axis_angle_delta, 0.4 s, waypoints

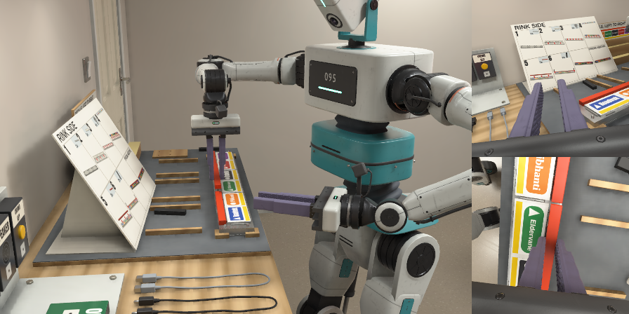R 403 -158 68, 0 0 -100, 93 -36 0, 16. L 465 213 130, 70 -72 0, -72 -70 0, 24. Base. Camera 972 1128 531, -42 -86 -28, -90 44 -1

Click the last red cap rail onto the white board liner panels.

right position: 0.1 0.0 -1.6; rotation: -0.30 -0.64 0.71 0.1; gripper: 0.0
left position: 0.0 0.0 0.0; rotation: 0.30 0.95 0.03 0.2
base: 0.0 0.0 0.0
